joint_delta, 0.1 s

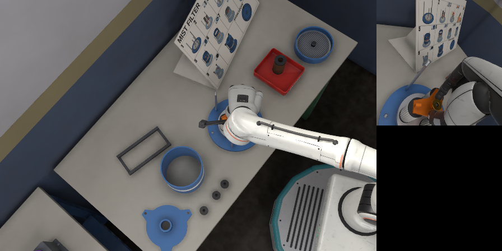R joints 6 4 102 -61 80 65, 574 -173 990, 0 0 -100, 18 -98 0, 12, tips 23 42 177, 22 89 177, 10 63 99, -14 58 88, -31 58 79. Torso joints 390. Camera 474 298 2308, 18 -27 -95, -95 -29 -9

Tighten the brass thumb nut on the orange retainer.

R500501499500501500501t488502500i511499500m500500500r500500500l501500500
